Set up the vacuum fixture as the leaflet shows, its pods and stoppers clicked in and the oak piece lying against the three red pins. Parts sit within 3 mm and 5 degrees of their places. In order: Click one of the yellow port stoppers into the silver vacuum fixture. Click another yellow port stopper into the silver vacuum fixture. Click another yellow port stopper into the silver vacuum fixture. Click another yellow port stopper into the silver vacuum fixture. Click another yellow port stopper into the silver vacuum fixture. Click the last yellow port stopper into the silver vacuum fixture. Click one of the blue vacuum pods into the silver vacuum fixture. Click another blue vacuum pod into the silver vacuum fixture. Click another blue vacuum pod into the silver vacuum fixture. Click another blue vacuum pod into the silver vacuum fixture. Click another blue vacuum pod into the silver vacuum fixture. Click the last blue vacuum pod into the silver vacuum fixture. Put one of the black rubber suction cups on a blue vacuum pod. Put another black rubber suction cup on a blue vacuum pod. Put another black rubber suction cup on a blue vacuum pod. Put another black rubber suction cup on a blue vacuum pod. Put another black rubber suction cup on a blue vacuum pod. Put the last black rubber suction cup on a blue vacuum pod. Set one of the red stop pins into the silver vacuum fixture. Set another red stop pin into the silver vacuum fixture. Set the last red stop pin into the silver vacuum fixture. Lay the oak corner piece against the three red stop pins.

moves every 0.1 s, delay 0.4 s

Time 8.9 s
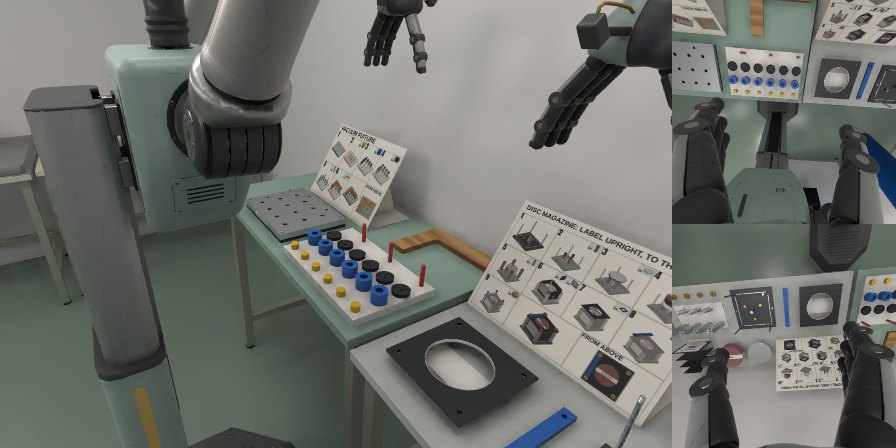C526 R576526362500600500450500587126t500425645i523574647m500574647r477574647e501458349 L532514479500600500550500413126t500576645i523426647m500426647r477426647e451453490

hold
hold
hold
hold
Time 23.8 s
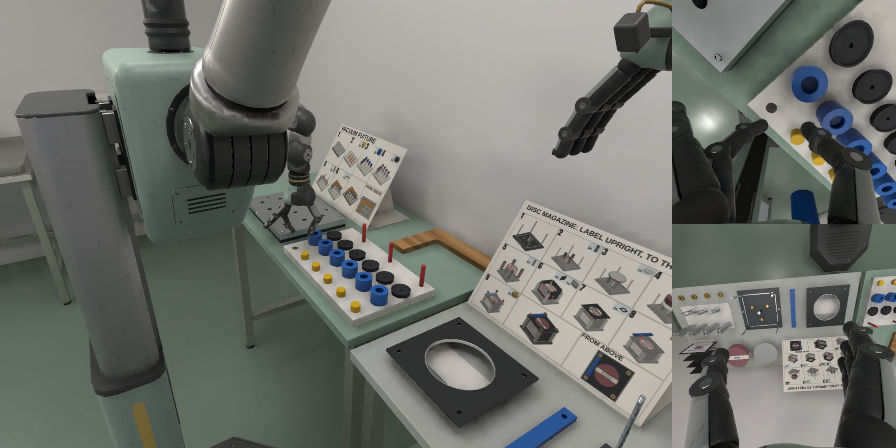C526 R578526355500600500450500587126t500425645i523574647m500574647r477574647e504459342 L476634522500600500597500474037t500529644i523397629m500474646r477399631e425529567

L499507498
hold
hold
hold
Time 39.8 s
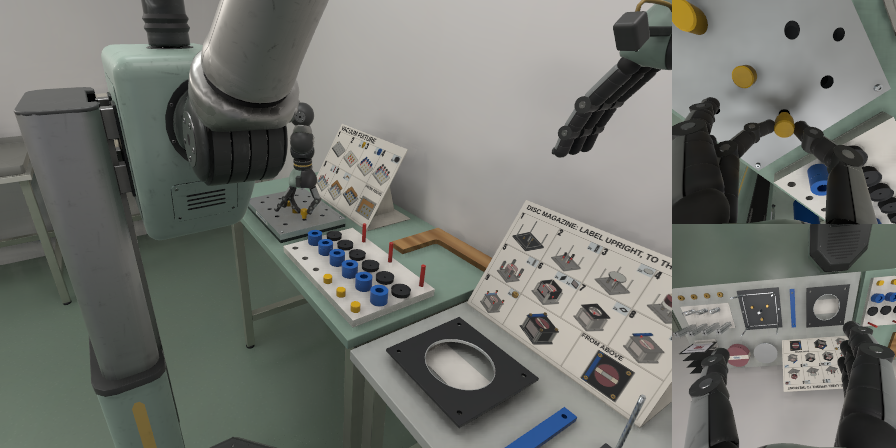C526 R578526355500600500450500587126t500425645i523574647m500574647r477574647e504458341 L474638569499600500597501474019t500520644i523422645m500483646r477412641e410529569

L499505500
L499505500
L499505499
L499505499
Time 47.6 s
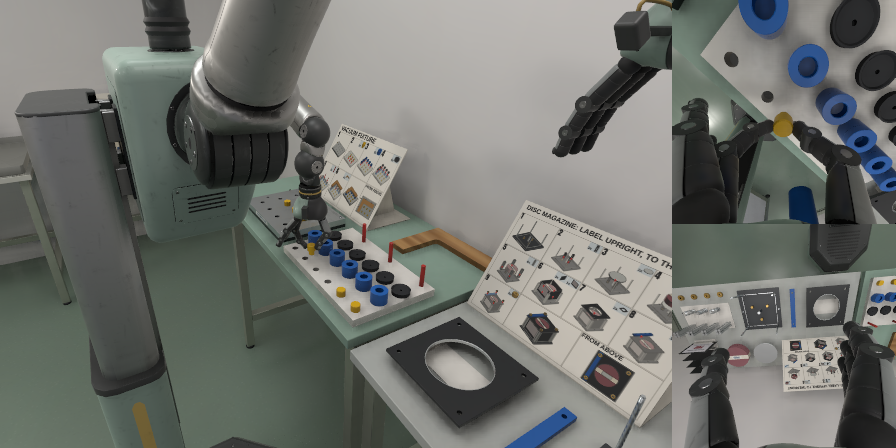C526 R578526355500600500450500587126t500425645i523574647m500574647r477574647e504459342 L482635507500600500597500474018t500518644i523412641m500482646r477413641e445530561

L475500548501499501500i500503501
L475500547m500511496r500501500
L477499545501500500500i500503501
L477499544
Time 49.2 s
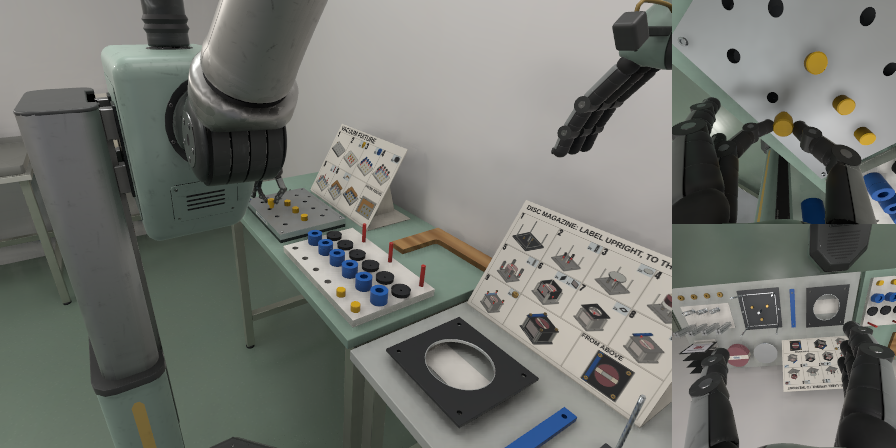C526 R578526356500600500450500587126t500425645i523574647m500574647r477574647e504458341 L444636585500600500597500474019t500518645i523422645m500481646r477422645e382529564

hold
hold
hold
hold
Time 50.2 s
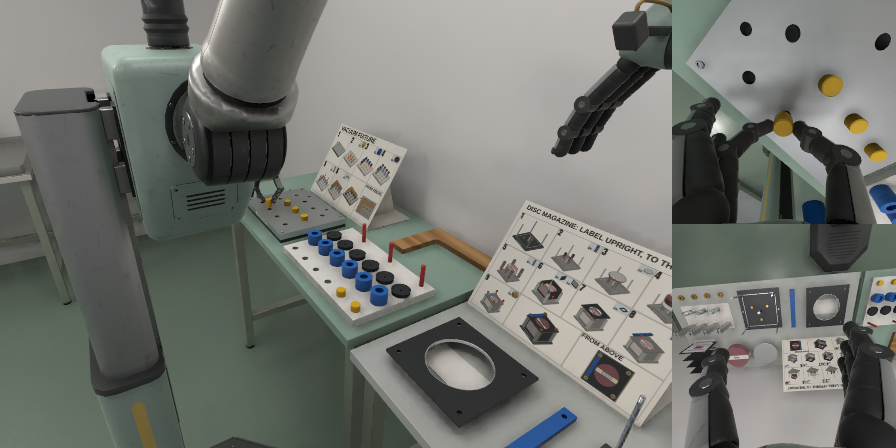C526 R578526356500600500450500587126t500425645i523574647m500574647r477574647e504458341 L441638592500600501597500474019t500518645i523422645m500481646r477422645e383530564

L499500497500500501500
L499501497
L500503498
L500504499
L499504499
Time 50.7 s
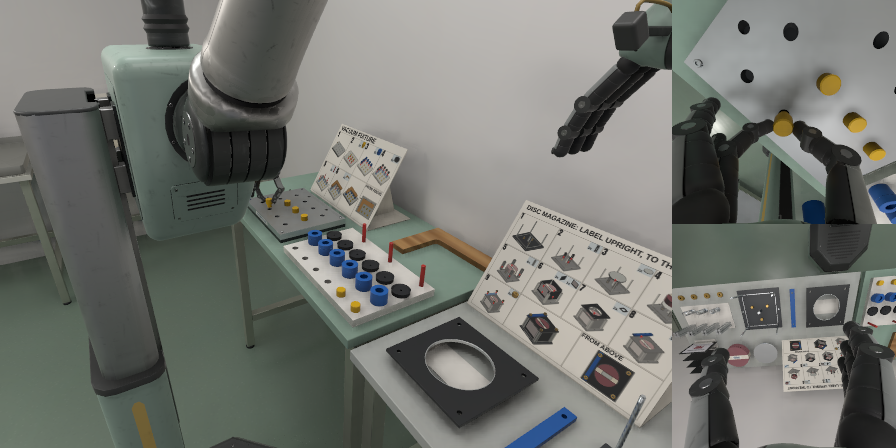C526 R578526356500600500450500587126t500425645i523574647m500574647r477574647e504458341 L441638591500600501597501474019t500518645i523422645m500481646r477422645e383530564

L499505499
L499505499
L499505499
L499505499
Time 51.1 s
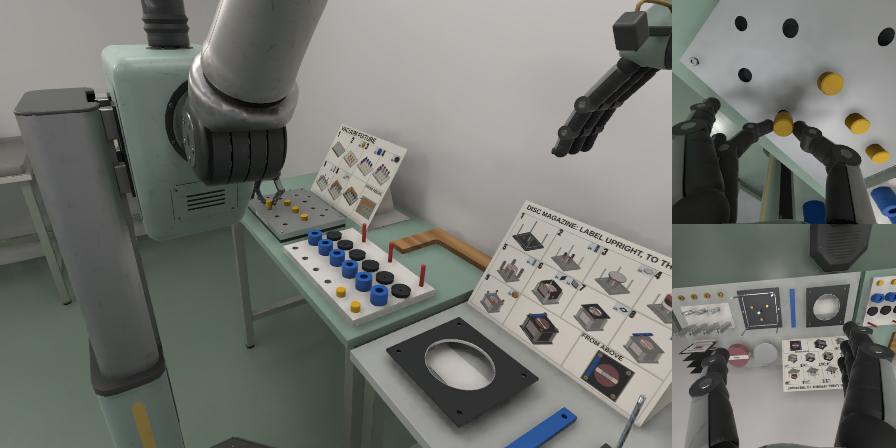C526 R578526356500600500450500587126t500425645i523574647m500574647r477574647e504458341 L442639591499600501597501474019t500518645i523422645m500481646r477422645e384530565

L499505499
L499504499
L499505499m500512496
L499505499t500492497m500514495
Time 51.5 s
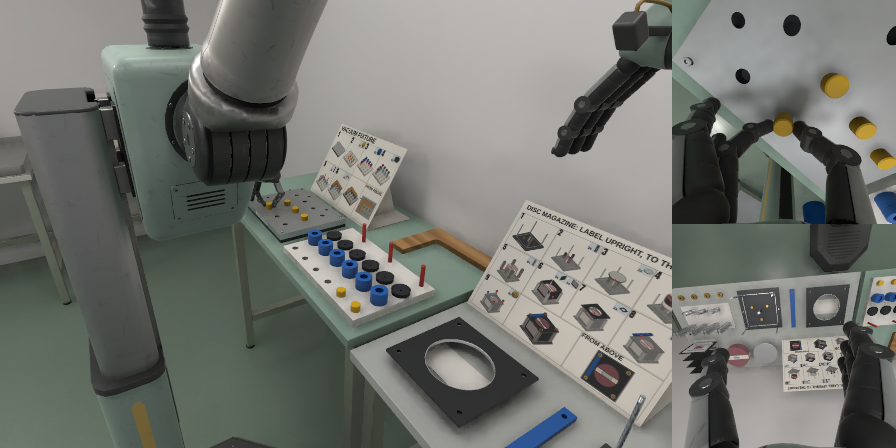C526 R578526356500600500450500587126t500425645i523574647m500574647r477574647e504458341 L441642591499600501597501474019t500518645i523422645m500482646r477422645e385530565

Lt500490497m500517494
Lt500489496m500519493
Lt500488496m500521492
Lt500486495m500523491
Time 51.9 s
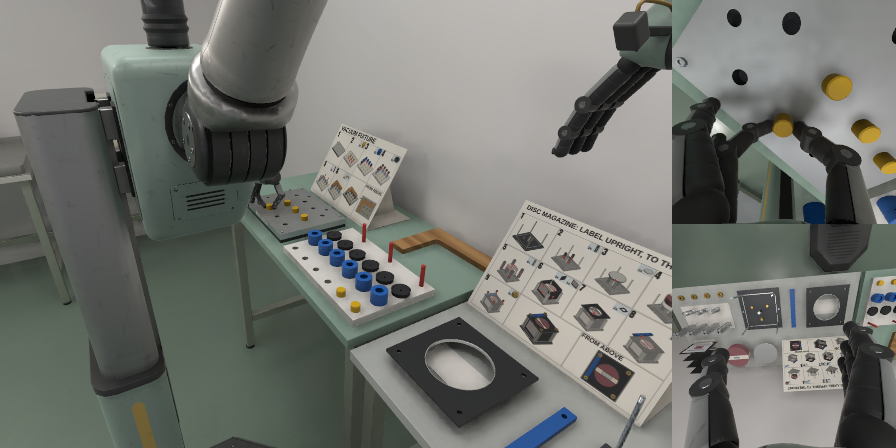C526 R578526355500600500450500587126t500425645i523574647m500574647r477574647e504458341 L441644591499600501597501474018t500518644i523422645m500482646r477422645e386531565

L499502499t500493498m500512496
L498501499t500501500m500500501
L498500499m500499500
Lt500501500
L499500499t500501500m500500499
Lt500501500m500499500
Lt500506500i500498499m500495500r500498499
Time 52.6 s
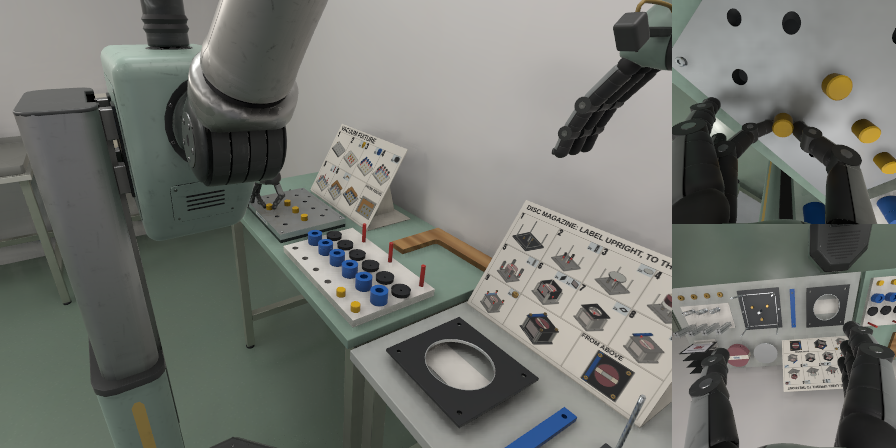C526 R578526355500600500450500587126t500425645i523574647m500574647r477574647e504458341 L441644591499600501597501474020t500518644i523422645m500481646r477422645e386531565

Lt500510500i500488494m500493500r500488494
L499495499t500511500i500486492r500483491
L500488499t500510501i500486492m500498501r500486492
L504483492t500503501i500487491r500488491
L509482480t500499500i500490492
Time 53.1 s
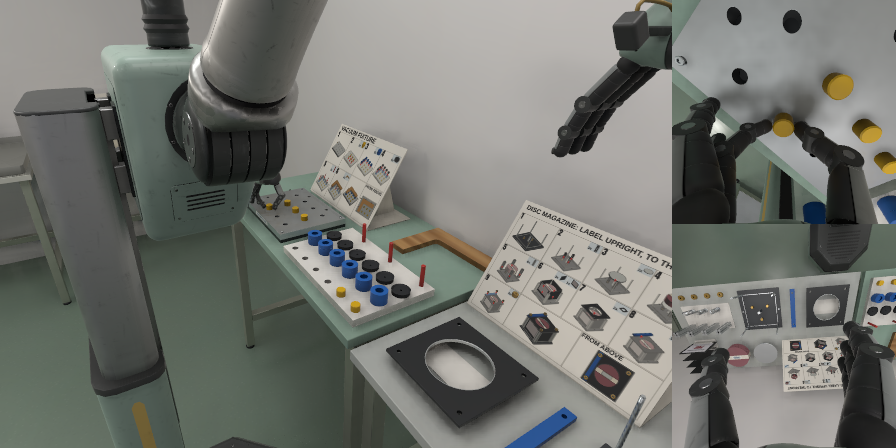C526 R578526355500600500450500587126t500425645i523574647m500574647r477574647e504458341 L441644590499600501597501474026t500521644i523421645m500478646r477421644e386531565

L515483468i500493494r500493494
L521487457t500498500i500495496
L525492451
L526497449
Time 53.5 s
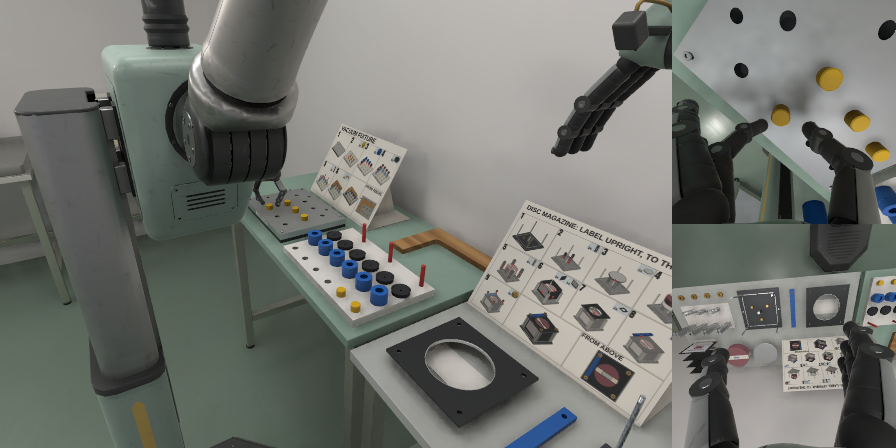C526 R578526356500600500450500587126t500425645i523574647m500574647r477574647e504458341 L442639588499600501597501474039t500530645i523404634m500474647r477403634e384530565

L526499449
L524501449
L524501449
L524501451
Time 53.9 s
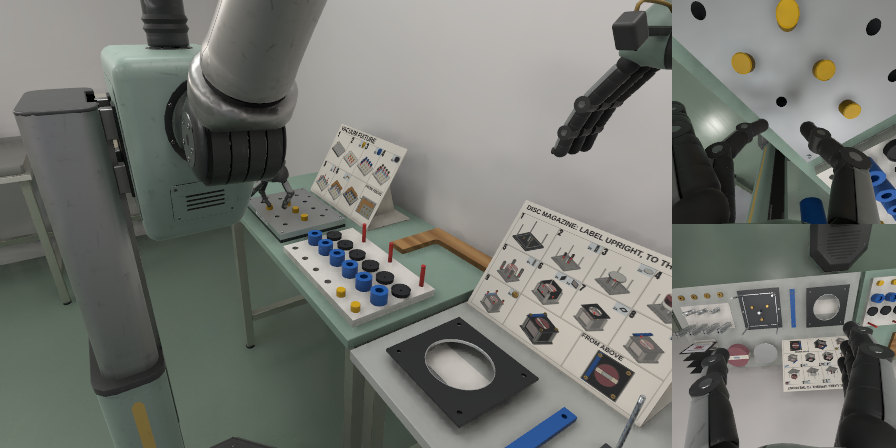C526 R578526355500600500450500587126t500425645i523574647m500574647r477574647e504458341 L452634570499600501597501474036t500528645i523397629m500474647r477398630e386529565

L524501451499500499500e545501502
L525501450e549500500
L525501450
L524502450
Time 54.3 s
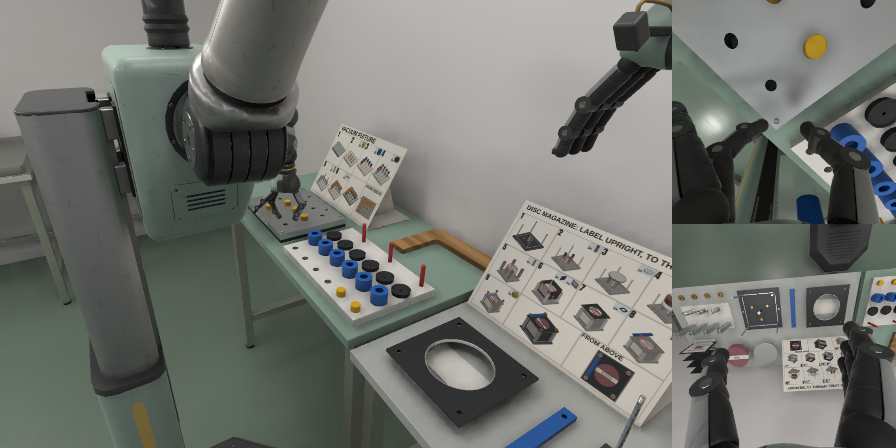C526 R578526355500600500450500587126t500425645i523574647m500574647r477574647e504458341 L463635548499600501597502474036t500528645i523397629m500474647r477398630e400530568

L523502450
L523501450
L524501449e557507478
L524501450e556505474
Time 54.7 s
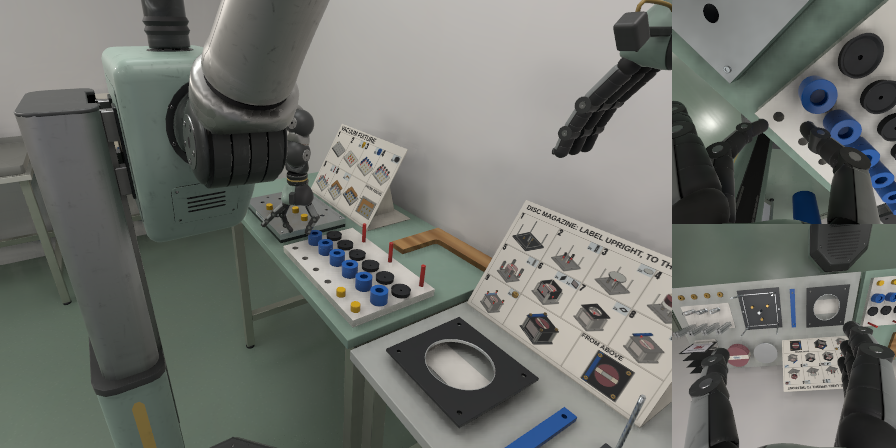C526 R578526355500600500450500587126t500425645i523574647m500574647r477574647e504458342 L474636526499600501597501474036t500528645i523397629m500474647r477398630e421531568

L524501450e555499469
L524501449e554495465
L525501450e549498461
L524502451500500499500e541506462
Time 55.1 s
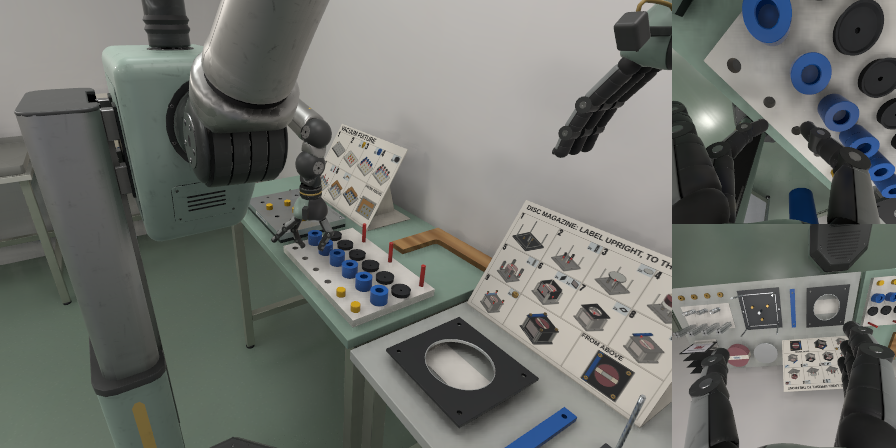C526 R578526355500600500450500587126t500425645i523574647m500574647r477574647e504458341 L484636507499600500597501474036t500528645i523397629m500474647r477398630e446535561

L521501456e533507464
L517502463e526506468
L513502474
L507506484
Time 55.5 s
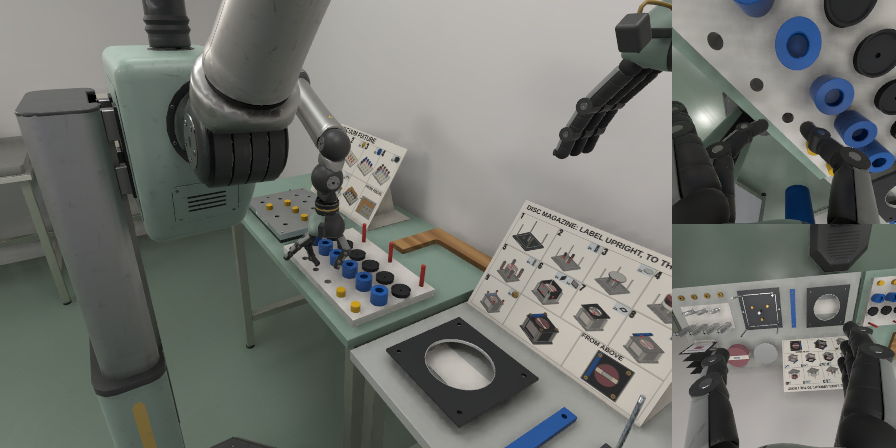C526 R579526355500600500450500587126t500425645i523574647m500574647r477574647e504458341 L496637482499600501597501474036t500528645i523397629m500474647r477398630e469534545

L502506493
L500503498
hold
hold
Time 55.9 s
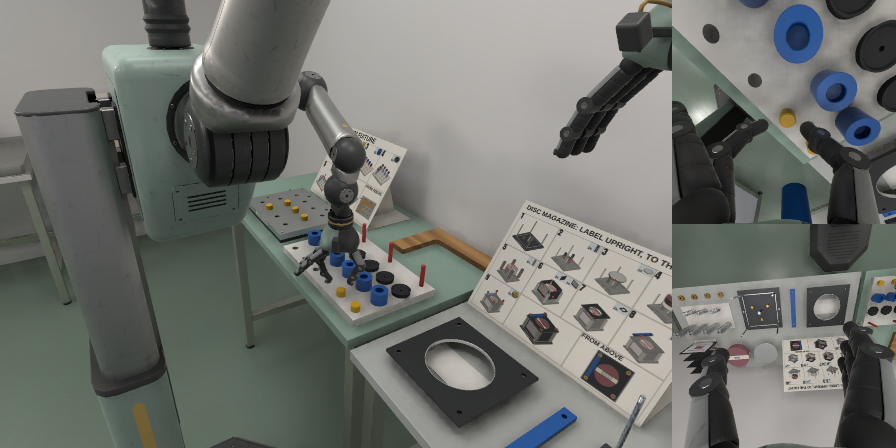C526 R578526355500600500450500587126t500425645i523574647m500574647r477574647e504458341 L504639467500600501597501474036t500528645i523397629m500474647r477398630e481537531

hold
hold
hold
L498500502
L497500502
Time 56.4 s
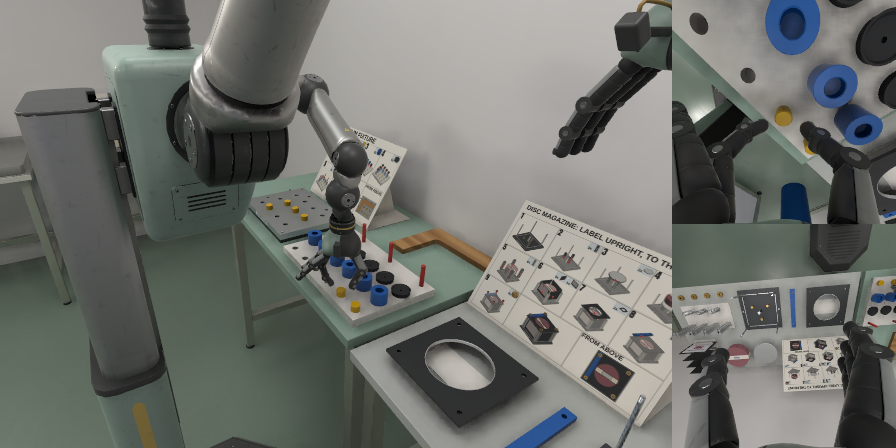C526 R578526355500600500450500587126t500425645i523574647m500574647r477574647e504458341 L504640466500600500597500474036t500528645i523397629m500474647r477398630e482538529

hold
hold
hold
L499506501
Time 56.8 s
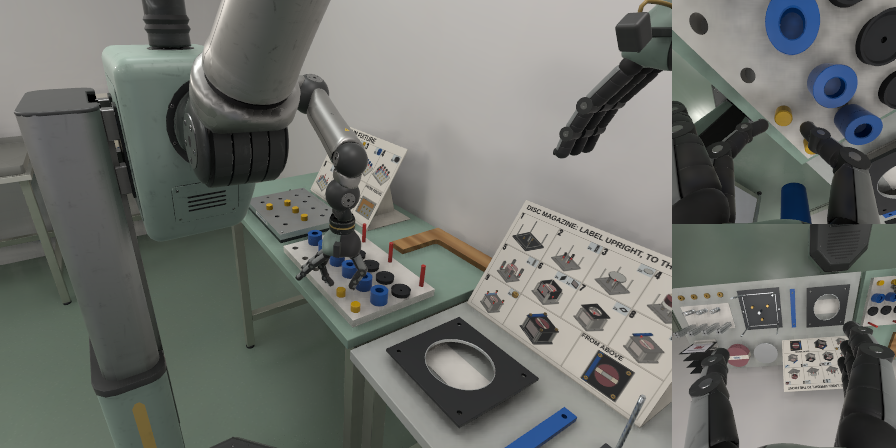C526 R578526355500600500450500587126t500425645i523574647m500574647r477574647e504458341 L504640466500600500597500474036t500528645i523397629m500474647r477398630e482538529

L500512501
L499512501
L499508501t500498500m500502500
L499504500t500495500m500505500
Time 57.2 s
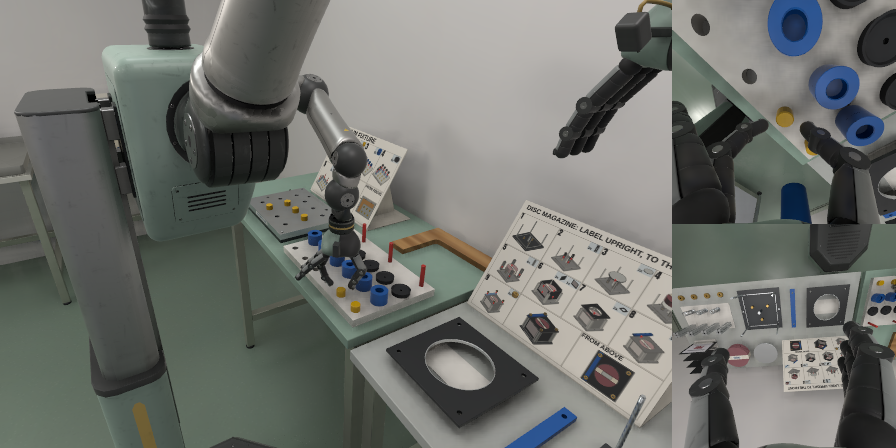C526 R578526355500600500450500587126t500425645i523574647m500574647r477574647e504458341 L504641466500600500597500474036t500528645i523397629m500474647r477398630e482538529

L499501500t500495500m500505500
Lt500495500m500505500
Lt500495500m500506500
Lt500495500m500505500
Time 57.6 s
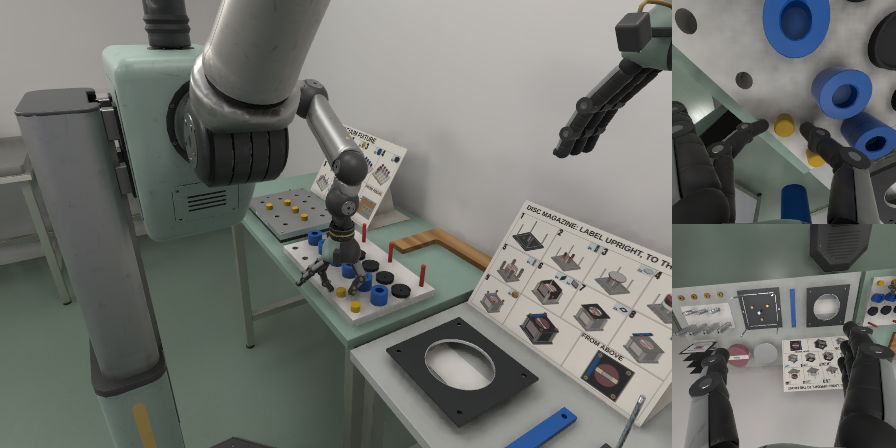C526 R578526355500600500450500587126t500425645i523574647m500574647r477574647e504458341 L504645467500600500597500474034t500527645i523397629m500475647r477398630e482541529

Lt500495500m500506500
Lt500497499m500505498
Lt500492497i500503502m500514494r500504503
L498494500t500487494i500506505m500521490r500506505
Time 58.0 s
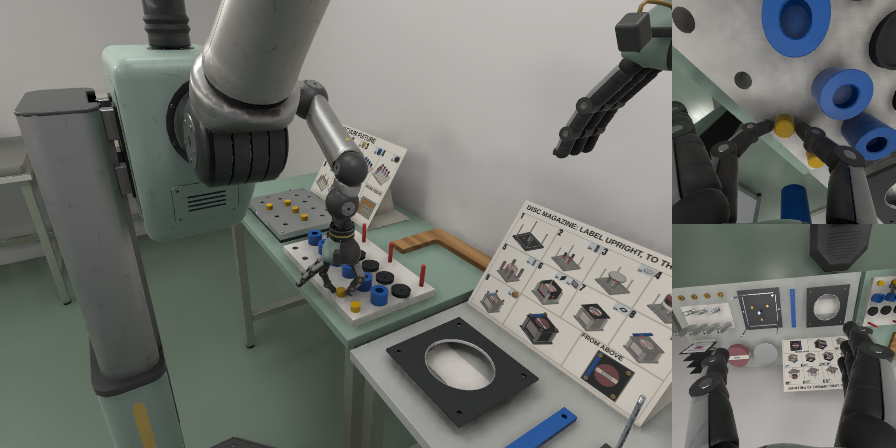C526 R578526355500600500450500587126t500425645i523574647m500574647r477574647e504458341 L504646467500600500597500474022t500522645i523397629m500481647r477398630e482542528

L498486501t500486494i500506505m500522490r500506505
L497478504t500485494i500506505m500522490r500506505
L493474510i500506505r500506505e496474511
L486478524i500507505r500507505e489468520
L479485538i500507505r500507504e477476531
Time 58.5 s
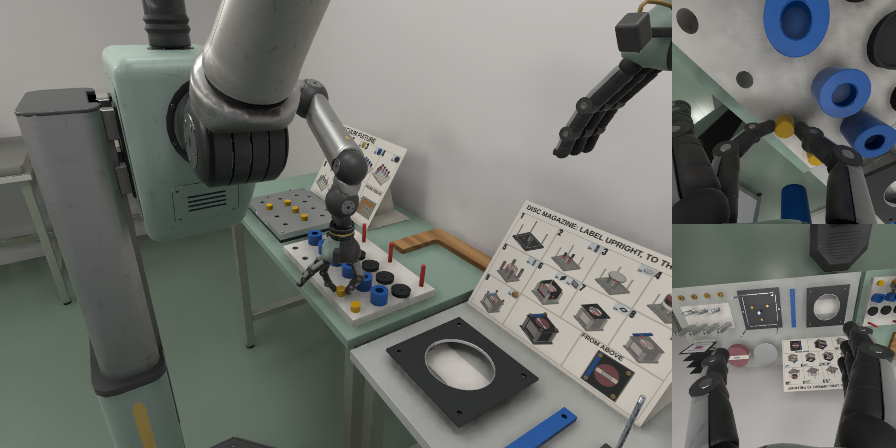C526 R578526355500600500450500587126t500425645i523574647m500574647r477574647e504458341 L504645467500600500597500474018t500520645i523400632m500483646r477401632e482541529

L476493545e467488537
L476497546i500504502r500505503
L476500546i500502501r500507504
L476500547i500502501r500507504
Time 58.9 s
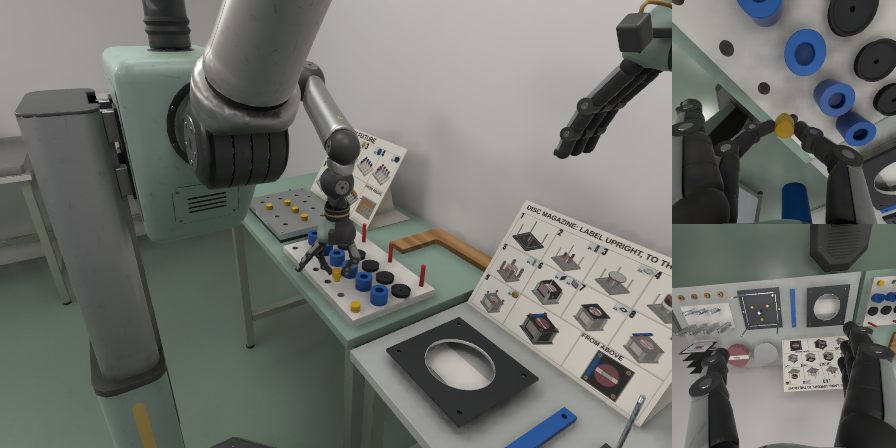C526 R578526355500600500450500587126t500425645i523574647m500574647r477574647e504458342 L500635474500600501597500474018t500519644i523409638m500483646r477409639e479531534

L476500548i500504502r500504502e450501532
L475500547500500501500e450501528
L475499547r500502501e450497523
L476498547i500503501
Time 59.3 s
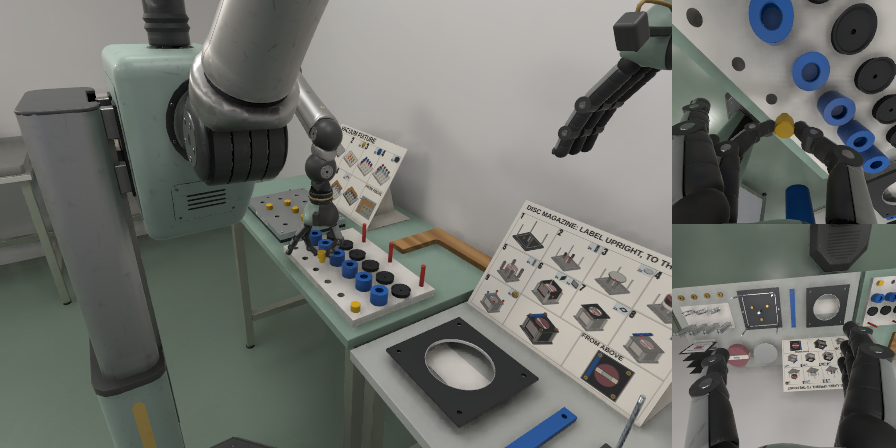C526 R578526355500600500450500587126t500425645i523574647m500574647r477574647e504458341 L491633492500600500597500474018t500519644i523414641m500483646r477415642e463527550

L476500546
L476500546501500500500i500503501
L476499546i500503501
L476499547
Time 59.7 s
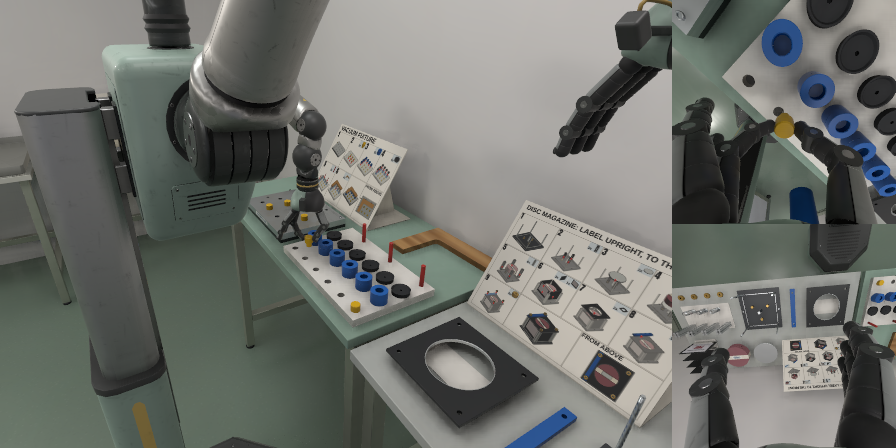C526 R578526355500600500450500587126t500425645i523574647m500574647r477574647e504458341 L480633515499600500597501474018t500519644i523417643m500483646r477420644e441526563

L476499547
L476499546
L476499545
L476500546
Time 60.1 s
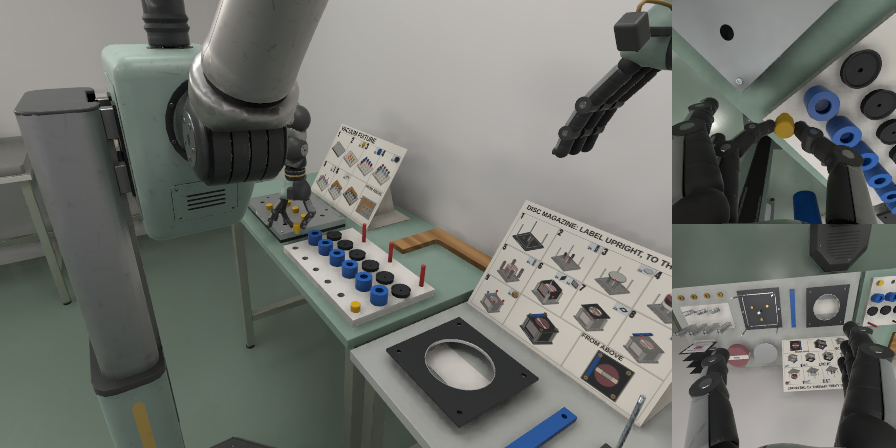C526 R578526355500600500450500587126t500425645i523574647m500574647r477574647e504458341 L470633535499600500597501474018t500519644i523421644m500483646r477421645e418526568

L477500545
L478501542
L482504534
L486507526
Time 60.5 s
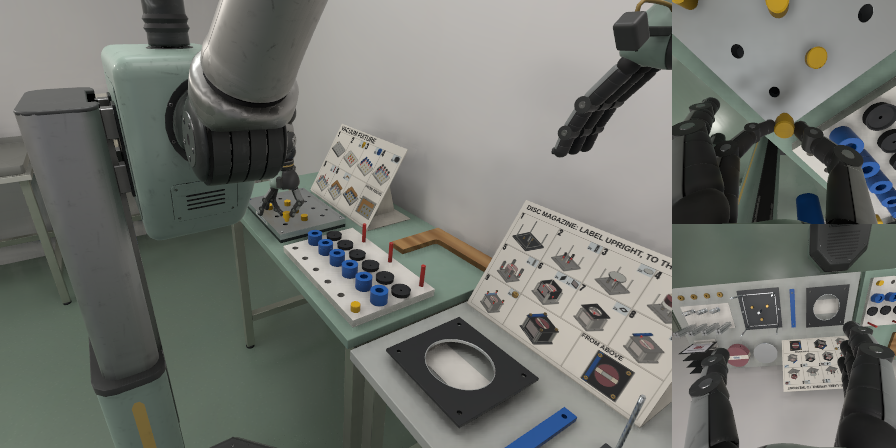C526 R578526355500600500450500587126t500425645i523574647m500574647r477574647e504458341 L460633556500600500597501474018t500519644i523422645m500483646r477421645e398527568

L492508516
L496508507
L498505501
L499501499
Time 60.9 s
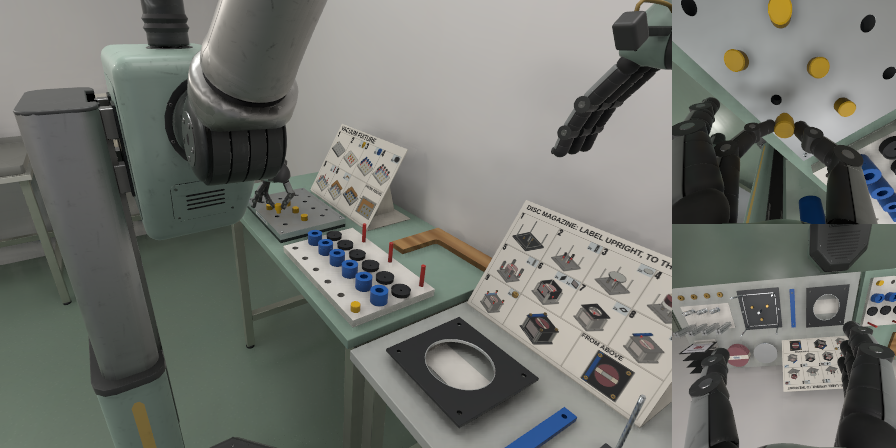C526 R578526356500600500450500587126t500425645i523574647m500574647r477574647e504458341 L451635573500600500597501474018t500519644i523422645m500483646r477421645e388528566

hold
hold
hold
hold
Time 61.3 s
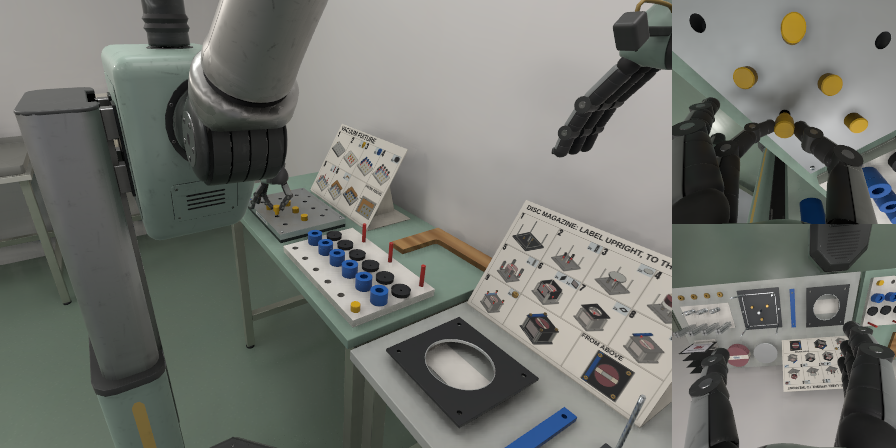C526 R578526356500600500450500587126t500425645i523574647m500574647r477574647e504458341 L450638576499600500597501474018t500519644i523422645m500483646r477421645e387529566

L500499498
hold
L500499499
hold
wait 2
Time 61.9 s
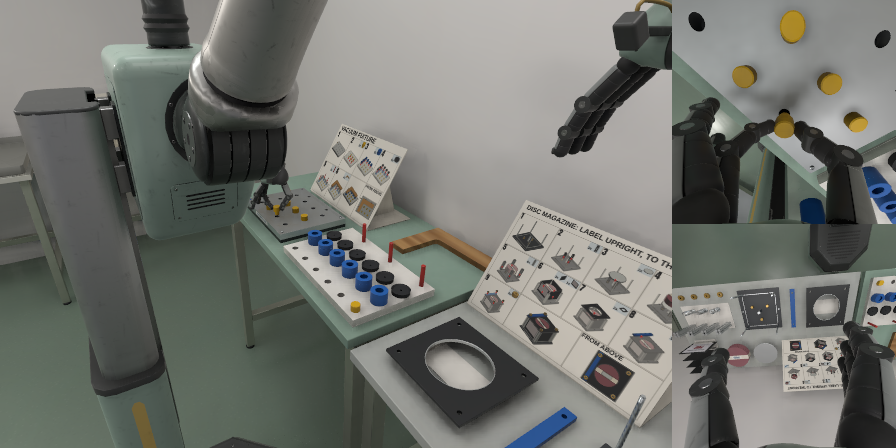C526 R578526356500600500450500587126t500425645i523574647m500574647r477574647e504458341 L450638576499600501597501474018t500519644i523422645m500483646r477421645e387529566

L499500500
L498501500
L498502500
L499504500
L499505500
L499505499
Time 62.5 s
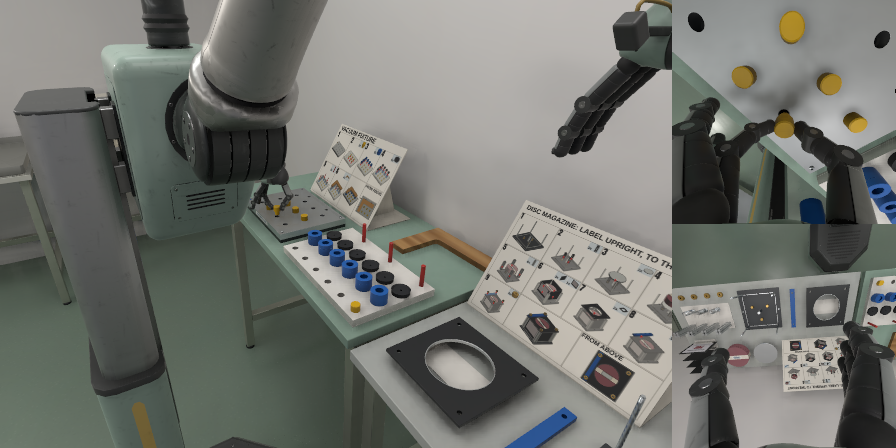C526 R578526356500600500450500587126t500425645i523574647m500574647r477574647e504458341 L450638576499600501597501474018t500519644i523422645m500483646r477421645e387529566

L499504499
L499505499
L499505499
L499505499
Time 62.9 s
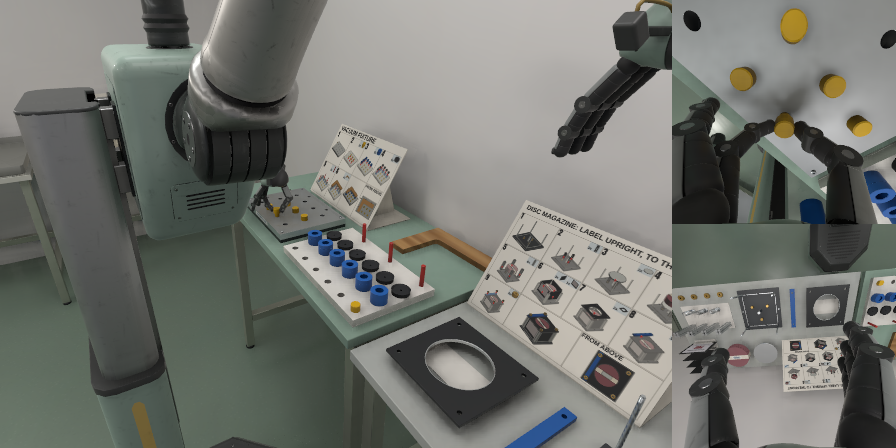C526 R578526356500600500450500587126t500425645i523574647m500574647r477574647e504458341 L450640576499600501597501474018t500519644i523422645m500483646r477421645e388530566

L499505499e503505501
L499505499e503506500
L499505499
hold
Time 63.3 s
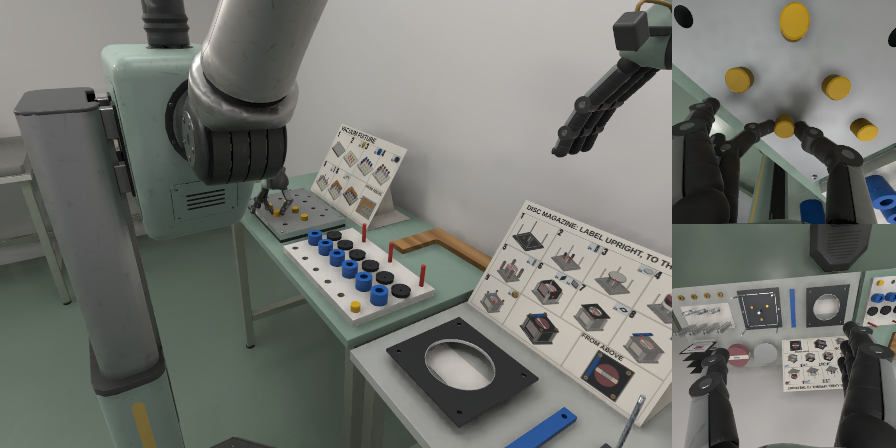C526 R578526356500600500450500587126t500425645i523574647m500574647r477574647e504458341 L450643576499600501597501474018t500519644i523422645m500483646r477421645e389530566

hold
hold
hold
L498503499t500490497m500517494
